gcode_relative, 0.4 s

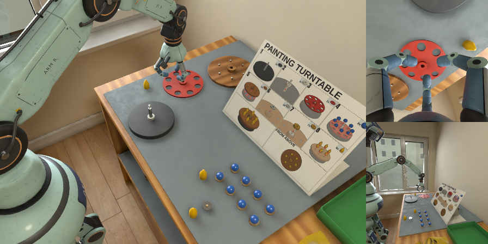R 568 249 96, -1 0 -100, -15 99 0, 41, tips 0 -28 132, 25 14 133, -25 14 133. Base. Camera 152 -520 844, 33 56 -76, 86 -52 -1

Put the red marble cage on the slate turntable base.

G91 G1 X44.8 Y22.6 Z-20.6 A0.0 B-0.1 C0.3 S40.6
